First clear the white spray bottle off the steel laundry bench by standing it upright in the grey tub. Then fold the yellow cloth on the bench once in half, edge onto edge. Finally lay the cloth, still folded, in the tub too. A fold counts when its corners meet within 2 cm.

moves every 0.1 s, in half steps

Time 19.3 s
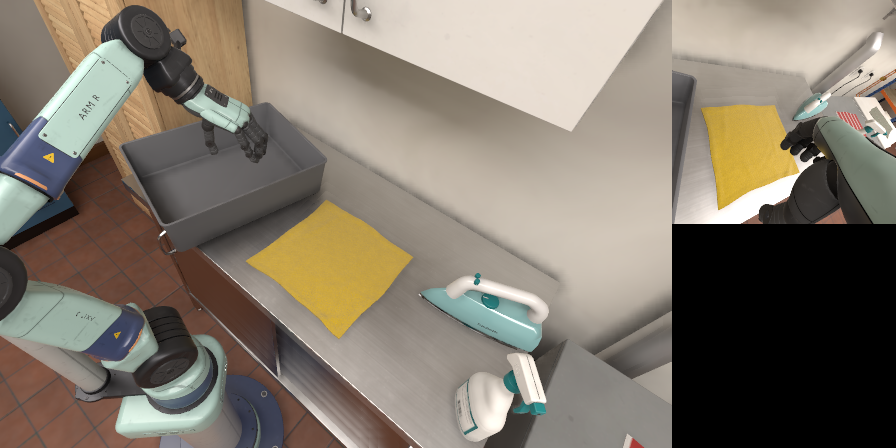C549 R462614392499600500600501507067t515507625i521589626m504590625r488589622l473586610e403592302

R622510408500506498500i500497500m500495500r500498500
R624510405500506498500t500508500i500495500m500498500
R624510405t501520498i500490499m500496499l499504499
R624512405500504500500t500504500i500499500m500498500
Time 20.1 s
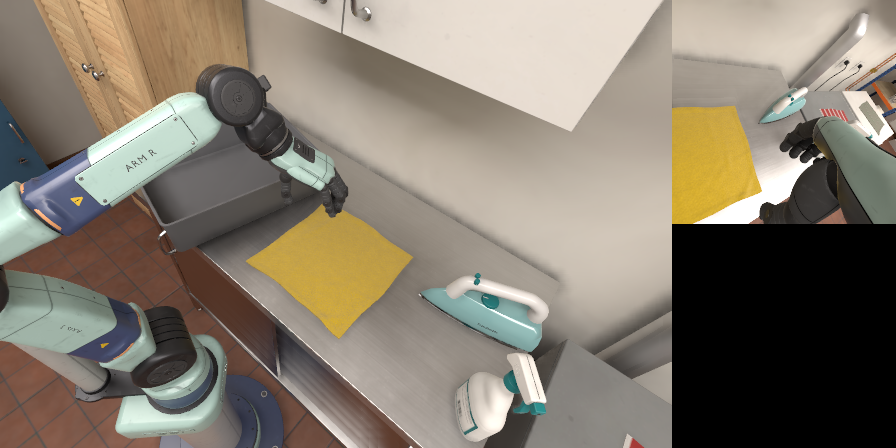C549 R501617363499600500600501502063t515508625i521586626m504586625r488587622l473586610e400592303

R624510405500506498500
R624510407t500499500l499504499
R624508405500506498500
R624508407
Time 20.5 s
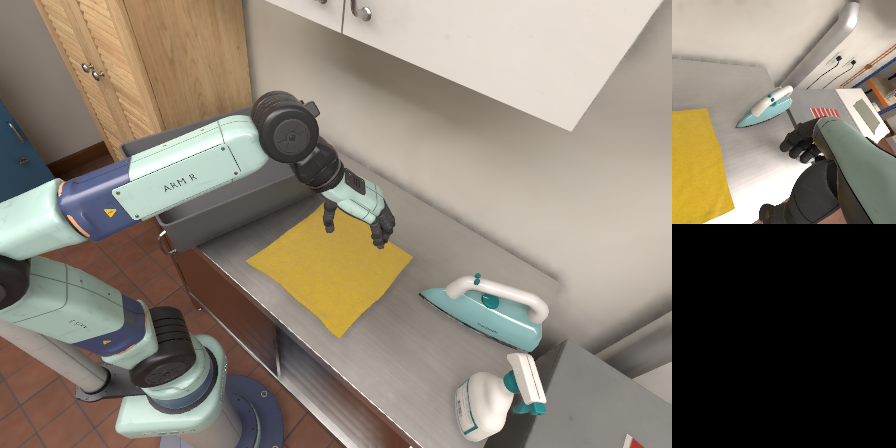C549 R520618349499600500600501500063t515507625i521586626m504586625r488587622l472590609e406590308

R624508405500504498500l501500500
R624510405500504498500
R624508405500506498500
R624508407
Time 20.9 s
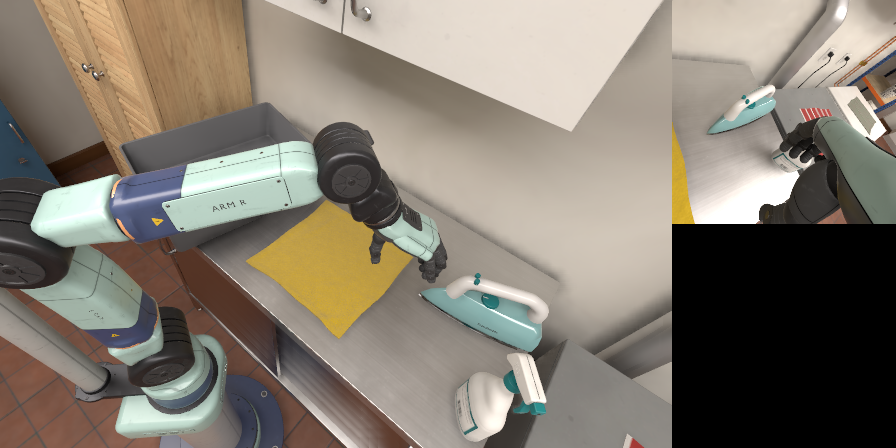C549 R540620334500600500600500497064t515507625i521586626m504586625r488587622l473590609e417588316

R624508407500506498500
R624508407
R624508405500506498500
R624508405
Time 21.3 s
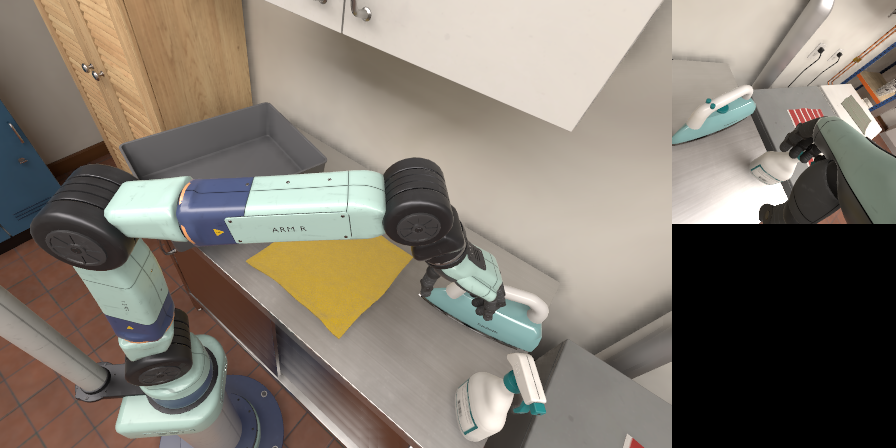C549 R559621320500600500600500495064t515507625i521586626m504586625r488587622l473590609e435587323

R624508405500506500500
R622510408
R621514410e641544498
R607516421500502498500
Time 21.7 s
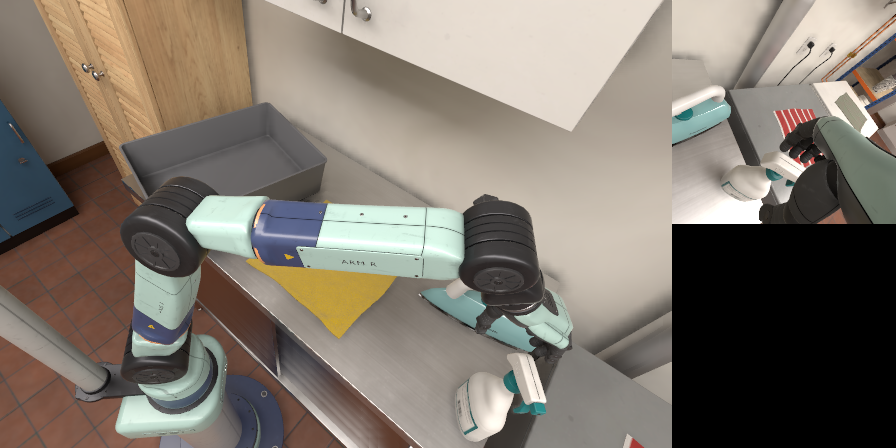C549 R578622306499600500600501493064t515507625i521586625m504586625r488587622l473590609e457592325

R588516436
R557514456
R531508474
hold
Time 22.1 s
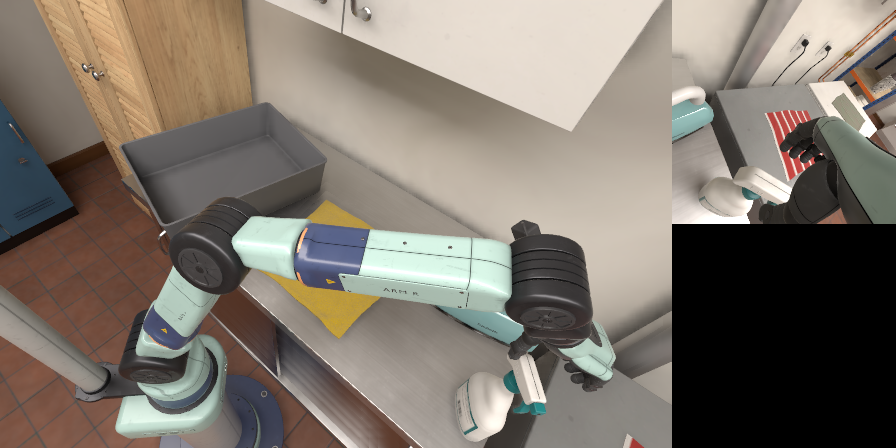C549 R587624299500600500600500492064t515507625i521586626m504586625r488587622l473590609e470598323

hold
hold
hold
R498522500500496500500t500506500i500493500m500493500r500493500l500494500
R498544500500492500500t500502500i500499500m500499500r500494500l500493500
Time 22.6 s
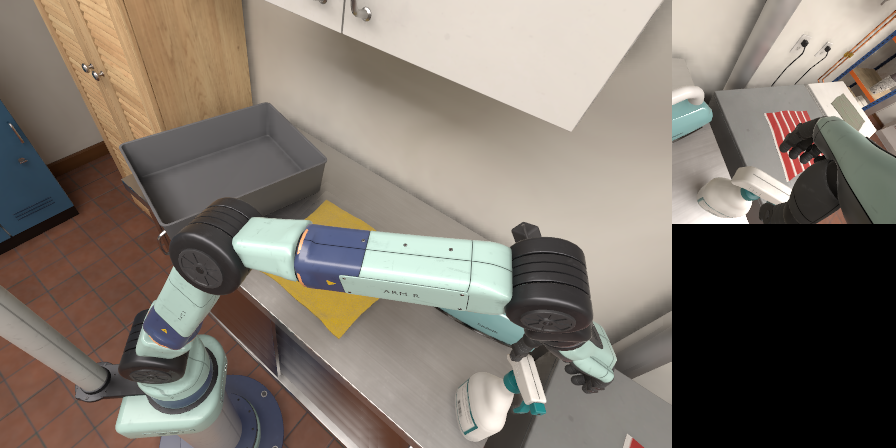C549 R587626298500600500600500493058t515510625i521583626m504583625r488584622l473586610e471598323

R498564499t500512500i500494500m500497500r500494500l500494500
R498570499500492500500t500504500i500495500m500495500r500495500l500496500
R498566499i500495500m500495500r500495500l500495500
R498558500t500503500i500495500m500495500r500496500
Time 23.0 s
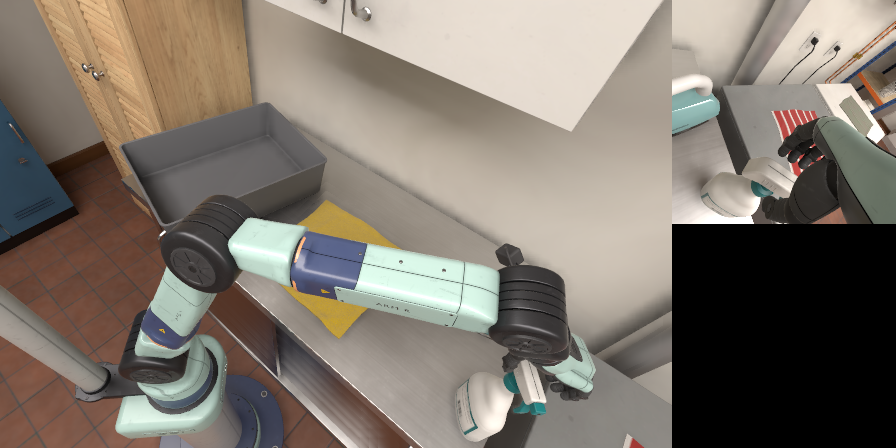C549 R587636298500600500600500497048t515515625i521578626m504579625r488577622l473579609e468597323

R498540500t500505499m500499499
Rt501517497i500491499m500496499
Rt500504500i500497500m500498500
R500502500t501511498i500493499m500495500
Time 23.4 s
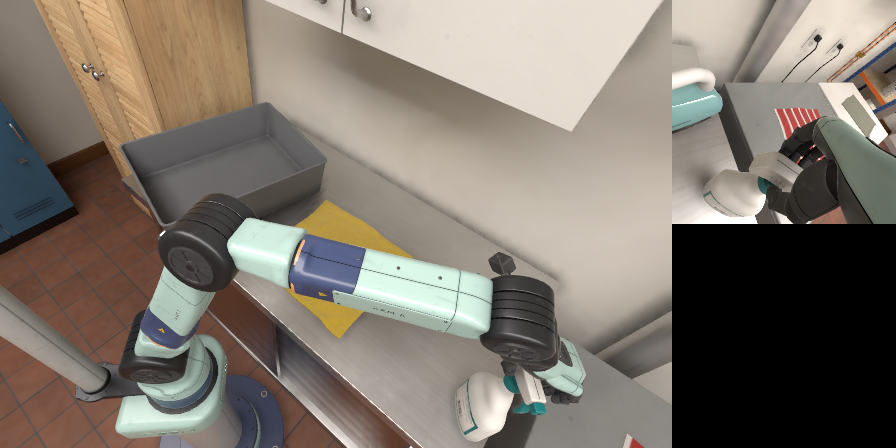C549 R587640298500600500600500497033t516525624i521572625m504576625r488576622l473578609e468596323

Rt499492501i500504500m500500501
hold
Rt499499501i500497500m500496500r500495500l500495500
Rt500503501i500496501
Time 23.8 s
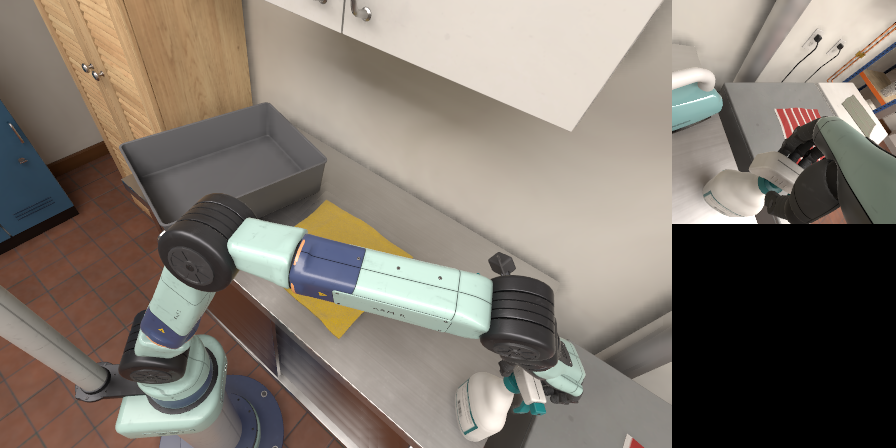C549 R587640298500600500600500497035t515522624i521572625m504573625r488574622l473576609e468596323

Rt500504500i500496500m500495499r500495500l500495500
Rt500504500i500495500m500495500r500495500l500495500
Rt500504500i500494500m500496500r500495500l500495500
Ri500495500m500496500r500495500l500495500
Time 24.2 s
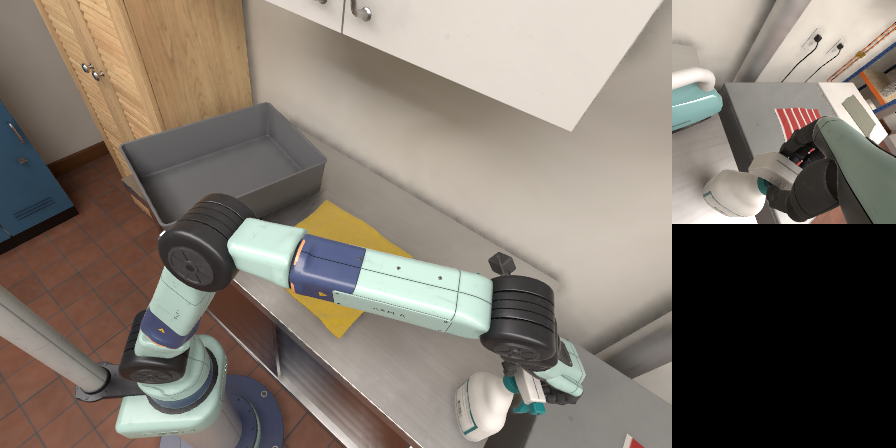C549 R587640298500600500600500497024t515527624i521566626m504567625r488568622l473569609e468596323

Rt500504500i500501500m500495500r500495500l500495500
Rt500504500r500495500l500495500
Rt500499500m500499500r500495500l500495500
Rt501510497i500492498m500498499r500497499
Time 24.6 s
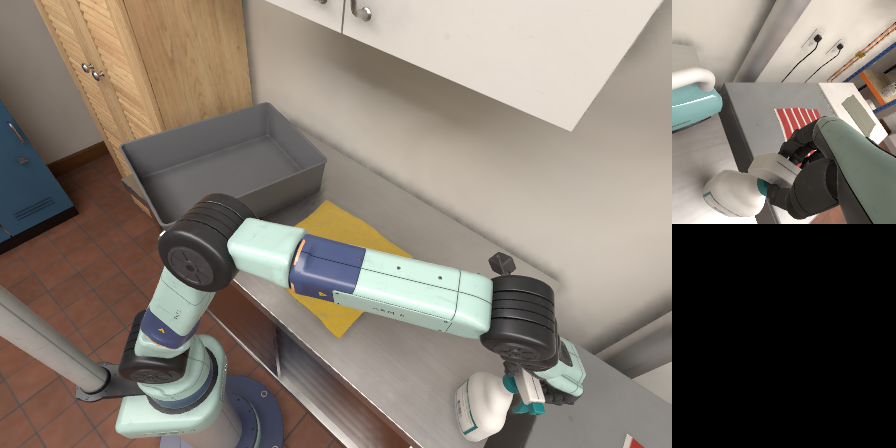C549 R587640298500600500600500497023t515528625i521568626m504565625r488563622l472563609e468596323

Rt502521493i500486497m500495498r500497499
Rt503530488i499482495m500493497r500496498
Rt503528489i499485495
Rt502528489i499483495m500492497l500498500
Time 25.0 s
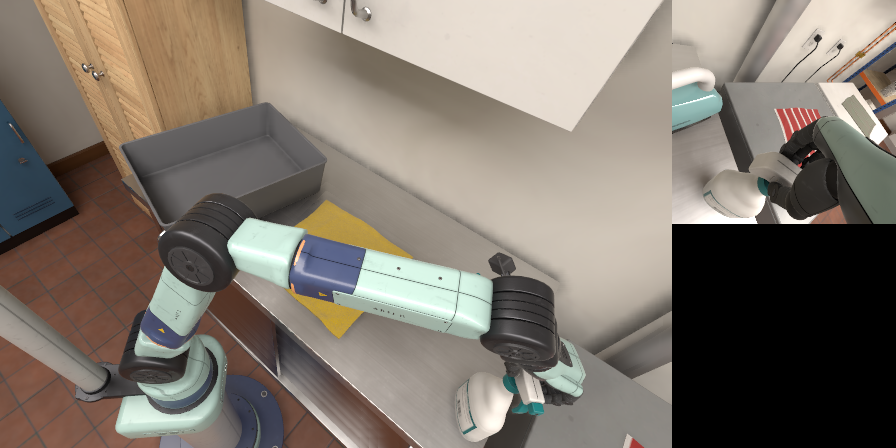C549 R587640298500600500600500497018t516531624i521565625m504564625r487563621l472562609e468596323

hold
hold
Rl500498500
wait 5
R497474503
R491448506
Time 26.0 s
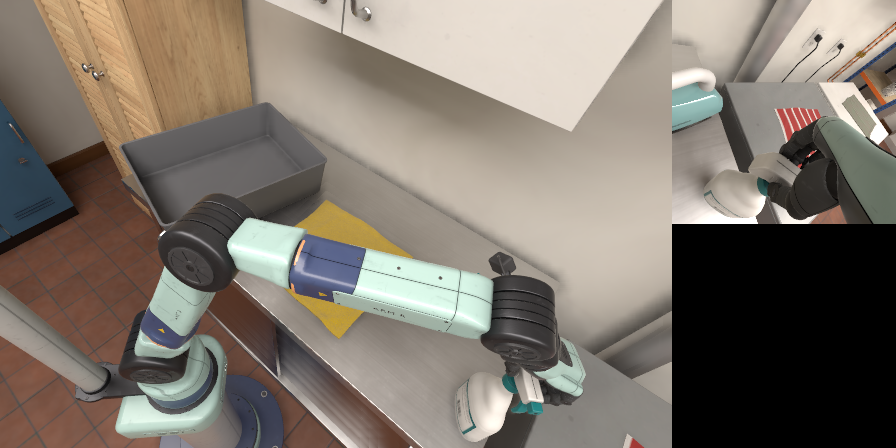C549 R587639299500600500600500497018t516531624i521564626m504564625r487562621l472560610e468596323

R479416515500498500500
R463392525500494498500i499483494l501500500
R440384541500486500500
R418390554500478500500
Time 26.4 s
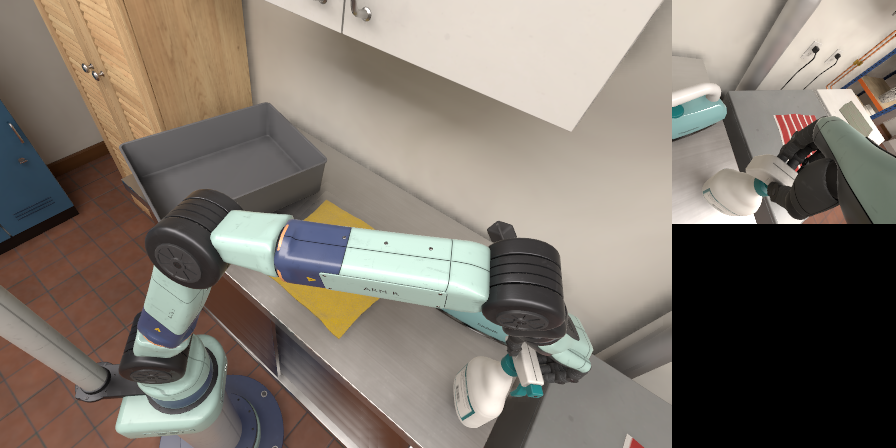C549 R581624303500600500600500501018t516531624i520565626m504564625r487562621l473561610e464595323

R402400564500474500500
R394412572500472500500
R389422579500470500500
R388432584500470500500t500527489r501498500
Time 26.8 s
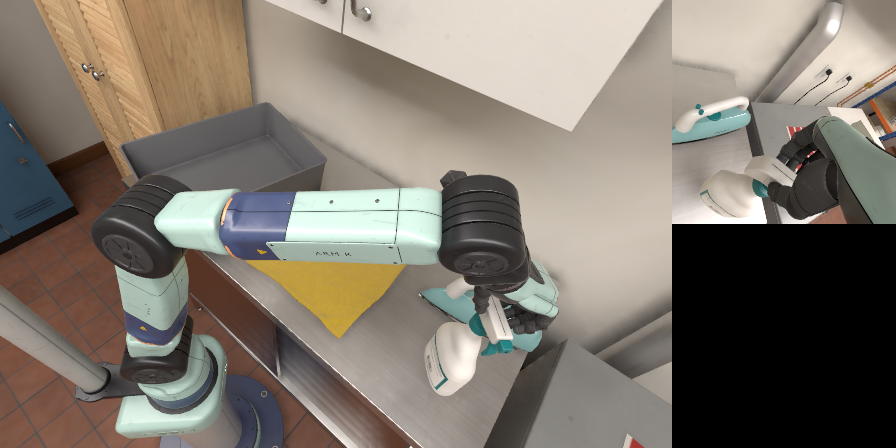C549 R565611314500600499599500516018t516531624i520565626m504564625r487562621l473561610e450590323

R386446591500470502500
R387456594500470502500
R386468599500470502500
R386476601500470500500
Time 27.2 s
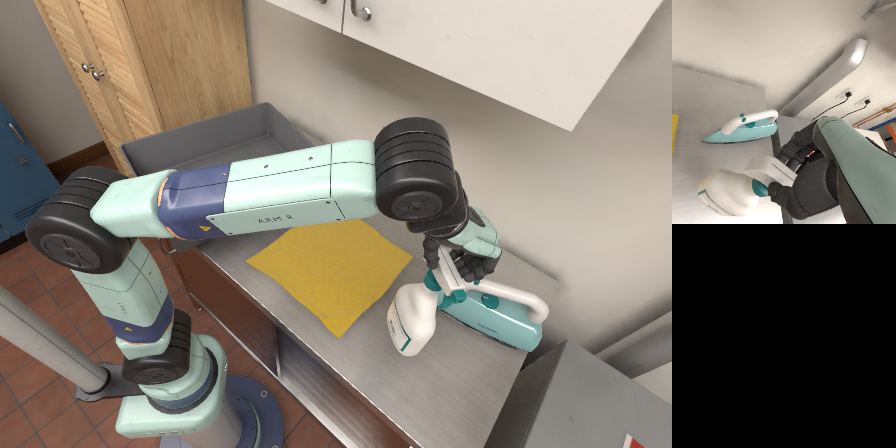C549 R549606326500600500595500530018t515531624i520565626m504564625r488563622l473561610e434587322

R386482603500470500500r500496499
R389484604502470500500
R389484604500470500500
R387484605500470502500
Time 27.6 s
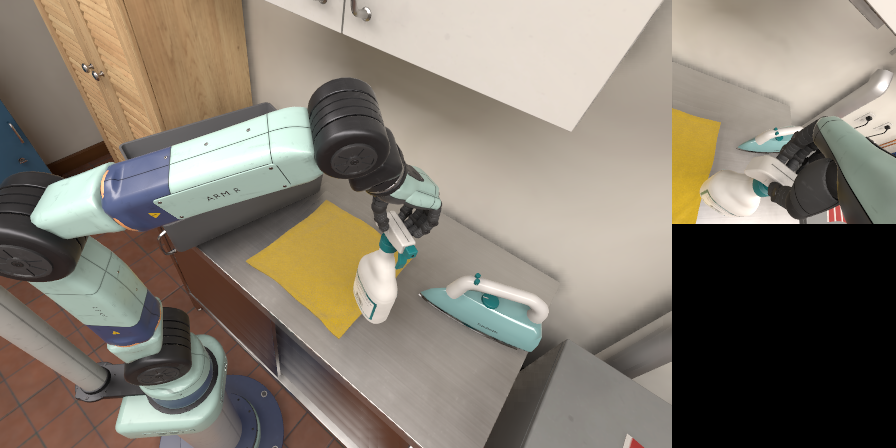C549 R530603344501600500588500547018t515531624i520565626m504564625r488562622l473561610e420587318

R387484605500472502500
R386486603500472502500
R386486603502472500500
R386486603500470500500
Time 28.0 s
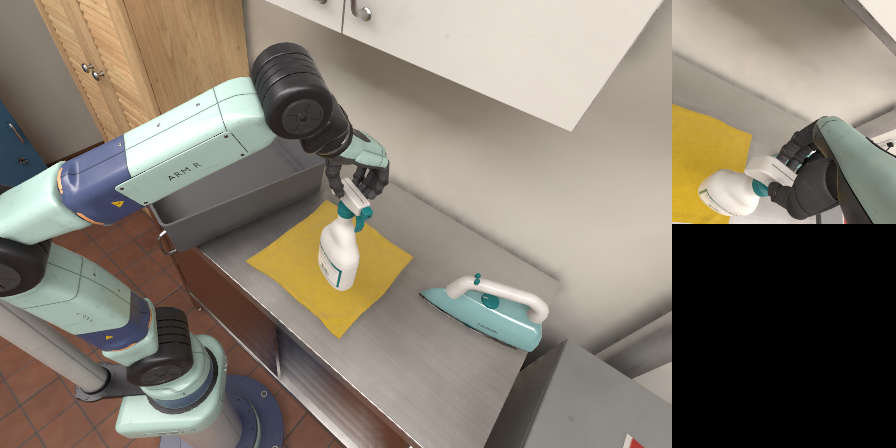C549 R512602360500600500580500560018t515531624i520565626m504564625r487562622l473561610e410589313

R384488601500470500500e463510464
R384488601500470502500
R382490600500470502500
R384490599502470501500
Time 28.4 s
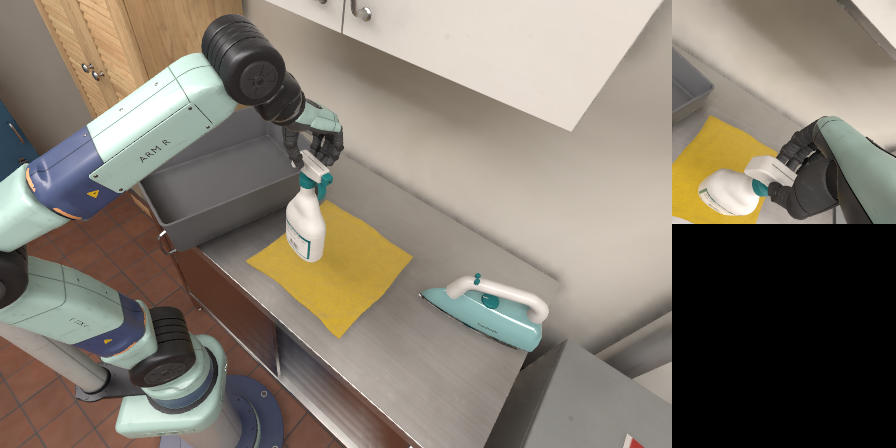C549 R494601376500600500570500572018t515531624i520565626m504564625r487562622l473561610e405590308

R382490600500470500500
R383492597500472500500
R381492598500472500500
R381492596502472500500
